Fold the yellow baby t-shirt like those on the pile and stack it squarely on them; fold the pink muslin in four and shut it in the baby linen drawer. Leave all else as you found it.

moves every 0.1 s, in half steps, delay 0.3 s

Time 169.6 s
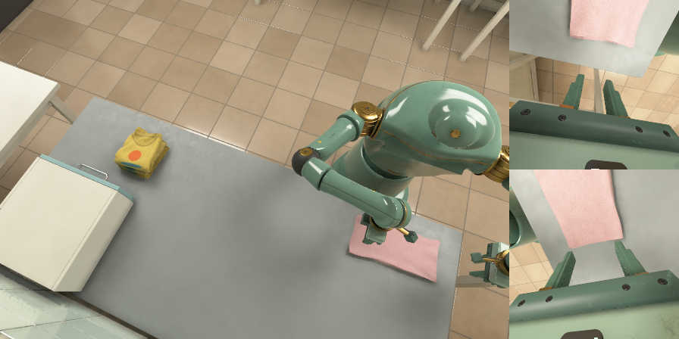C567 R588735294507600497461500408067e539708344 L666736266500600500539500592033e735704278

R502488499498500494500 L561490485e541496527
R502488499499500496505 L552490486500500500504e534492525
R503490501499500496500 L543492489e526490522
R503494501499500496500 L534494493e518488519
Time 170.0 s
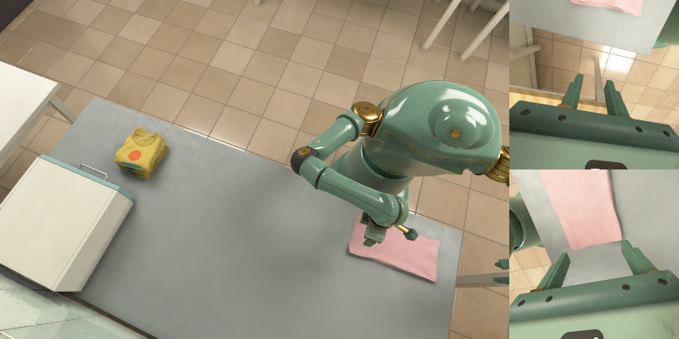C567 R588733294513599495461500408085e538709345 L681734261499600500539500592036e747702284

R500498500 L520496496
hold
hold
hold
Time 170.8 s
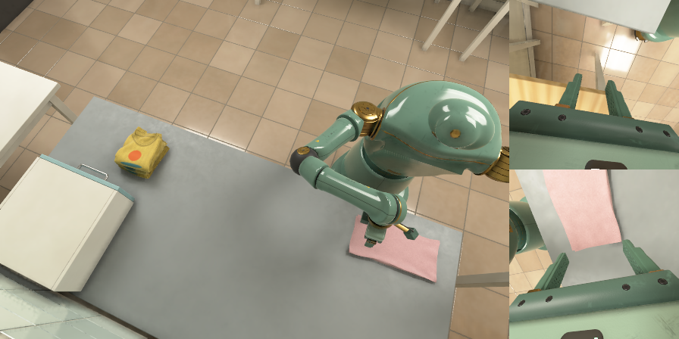C567 R589731294516599494461500408090e537709345 L692732258500600500539500592040e754701290

B500484500
B500479500
B501474500
B501470500
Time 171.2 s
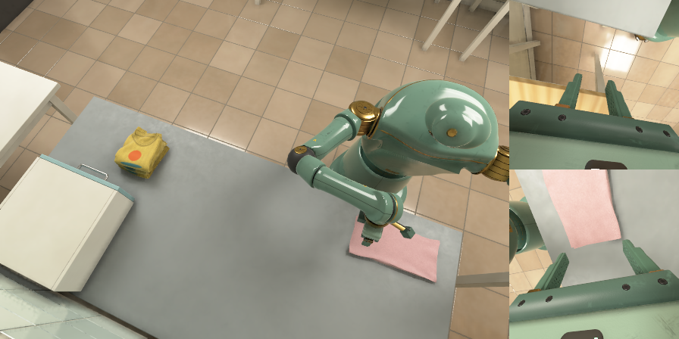C567 R586731295516599494461500408090e535709346 L689732259500600500539500592040e751701291

B500466500
B500461500
B500457500
B501453499
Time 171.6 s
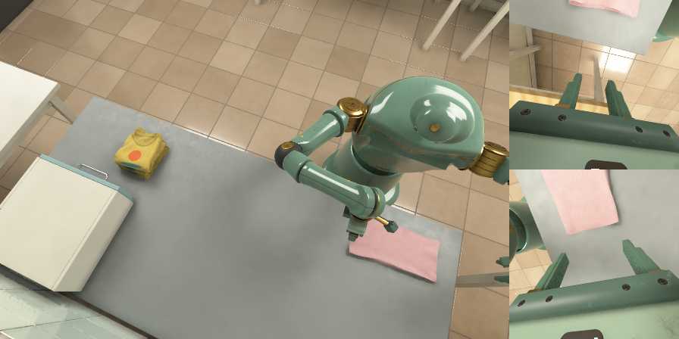C567 R575731299516599494461500408090e525709350 L678732264500600500539500592040e742701295

B501449499
B501445500
B500443500
B500440500
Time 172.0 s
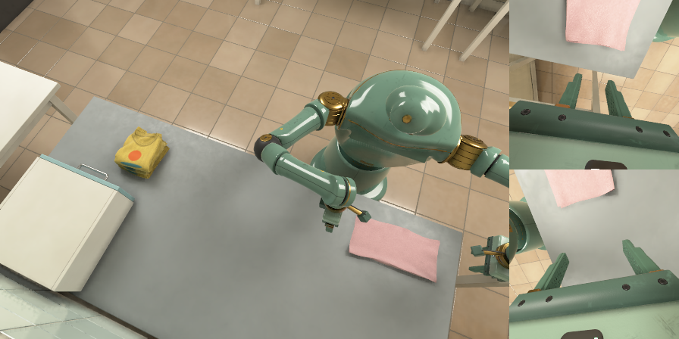C567 R557731307516599494461500408090e509709357 L660732271499600500539500592040e725701302

B501436500
B501434500
B501432500
B501429500
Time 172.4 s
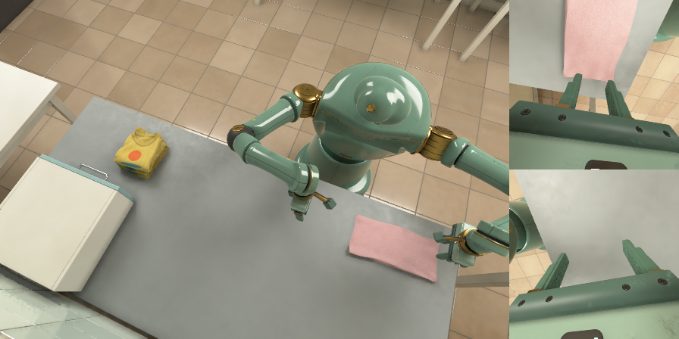C567 R535731316516599494461500408090e486709367 L637732280499600500539500592040e702701311

B501427500
B500426499
B500425499
B501425500
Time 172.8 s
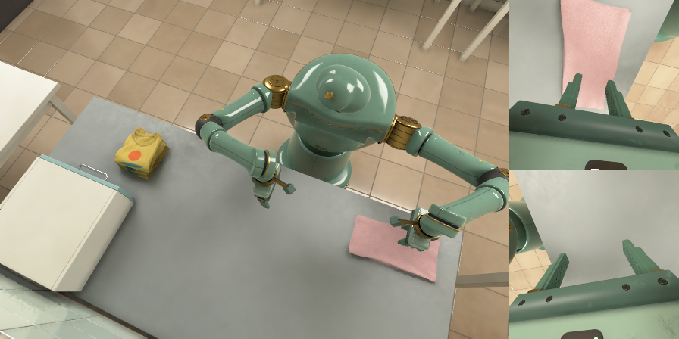C567 R507731327516599494461500408090e459709377 L610732291500600500539500592040e675701322

B501424500
B501424499
B501422500
L499498503 B501423500
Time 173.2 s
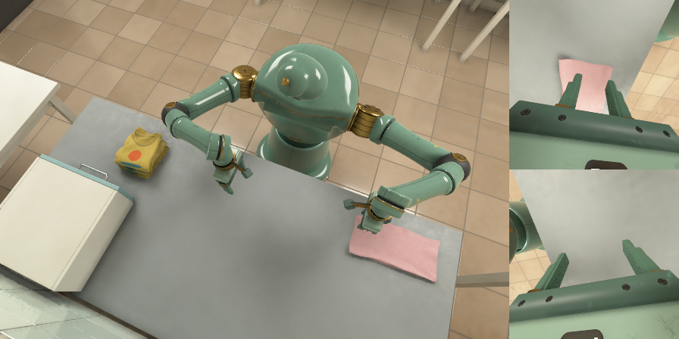C567 R477731340516599494461500408090e429709390 L580732304500600500539500592040e646701334

B501424500
B501426499
B500426500
B500428500
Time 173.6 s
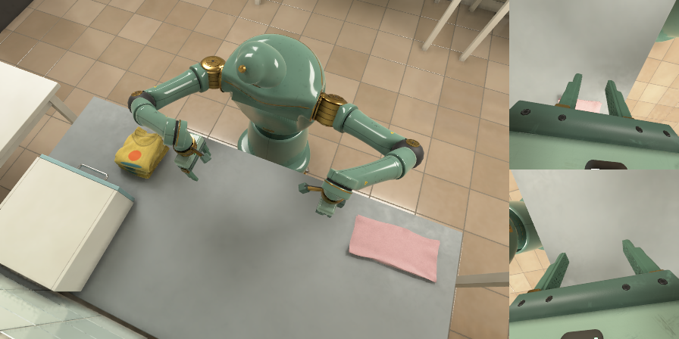C567 R446731352516598494461500408090e399709402 L549732316500600500540500592040e615701346

B501430500
B501432500
B501435500
B501437499
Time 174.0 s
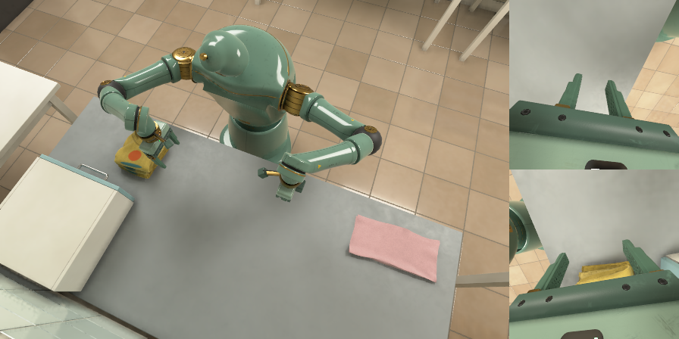C567 R417731365516599494460500408090e370709415 L520732328500600500540500592040e586701358

B500440499
B500444500
B501447500
B501450500
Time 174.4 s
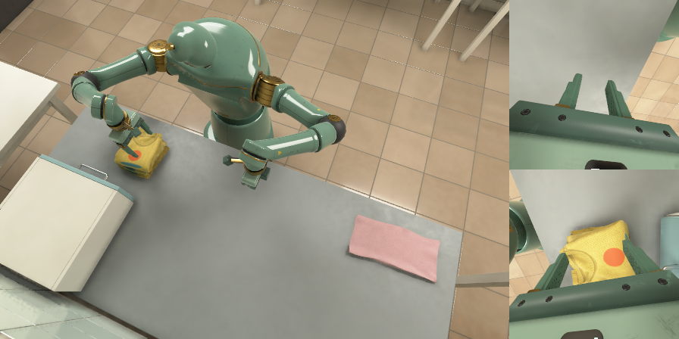C567 R392731375516599494460500408090e344709425 L494732339500600500540500592040e559701369

B500454500
B500457500
B500462500
B501466500
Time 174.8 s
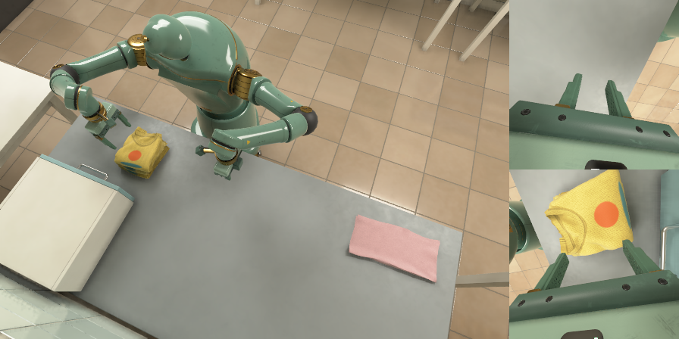C567 R371731383516599494460500408090e322709434 L474732347500600500540500592040e538701378

B501471499
B500475500
B500480500
B500485500
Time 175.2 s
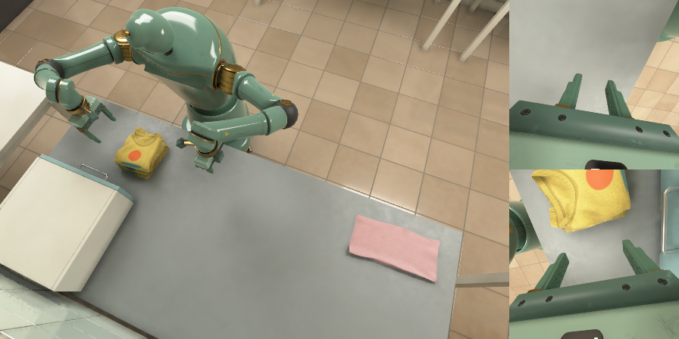C567 R356731390516598494460500408090e307709441 L459732353500600500540500592040e523701384

B500490500
B500495500
hold
hold
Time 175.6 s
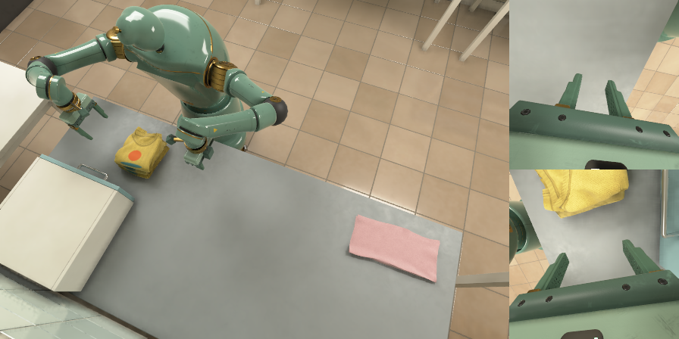C567 R349731393516598494460500408090e299709444 L452732356500600500540500592040e515701387

R502504499
R504510499499500498500
R506516498
R507520495499500498500
